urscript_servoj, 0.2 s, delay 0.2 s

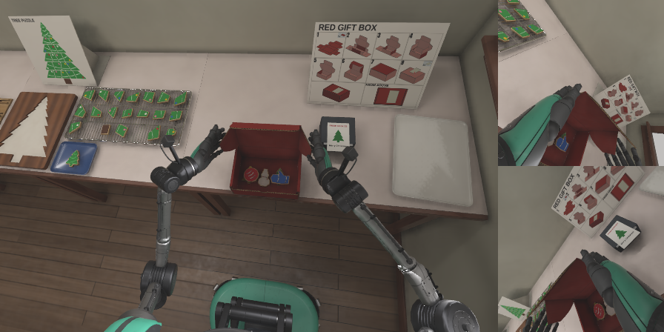R joints 60 52 -49 109 59 -44 126, 607 -87 1052, 33 93 -17, 76 -37 -54, 29, tips 55 104 74, 27 143 97, 4 153 101, -18 145 97, -39 121 88. L joints 36 12 -6 109 42 -76 94, 605 86 1050, 29 -94 -18, -77 -34 54, 30, tips 56 -104 75, 27 -143 97, 4 -153 102, -17 -144 98, -40 -123 84. Torso joints 236. Base. Camera 267 -93 1764, 36 16 -92, 13 -98 -12
servoj([1.0444, 0.9128, -0.8481, 1.9074, 1.0258, -0.7766, 2.1916]) # right
rq_move(177) # right
set_thumb([0.055, 0.104, 0.074]) # right
set_index([0.027, 0.143, 0.097]) # right
set_middle([0.004, 0.153, 0.101]) # right
set_ring([-0.018, 0.145, 0.097]) # right
set_little([-0.039, 0.121, 0.088]) # right
servoj([0.6337, 0.2106, -0.0995, 1.8952, 0.7247, -1.3333, 1.6330]) # left
rq_move(177) # left
set_thumb([0.056, -0.104, 0.075]) # left
set_index([0.027, -0.143, 0.097]) # left
set_middle([0.004, -0.153, 0.102]) # left
set_ring([-0.017, -0.144, 0.098]) # left
set_little([-0.040, -0.123, 0.084]) # left
set_torso([0.236])
set_base([0.000, 0.000, 0.0000])

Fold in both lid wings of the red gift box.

servoj([1.0380, 0.9077, -0.8471, 1.9276, 1.0023, -0.7843, 2.2187]) # right
rq_move(176) # right
set_thumb([0.056, 0.104, 0.074]) # right
set_middle([0.004, 0.154, 0.101]) # right
set_ring([-0.018, 0.144, 0.098]) # right
set_little([-0.040, 0.123, 0.085]) # right
servoj([0.6258, 0.2024, -0.1100, 1.9115, 0.7134, -1.3340, 1.6478]) # left
rq_move(175) # left
set_index([0.027, -0.142, 0.097]) # left
set_ring([-0.018, -0.142, 0.100]) # left
set_little([-0.040, -0.122, 0.085]) # left
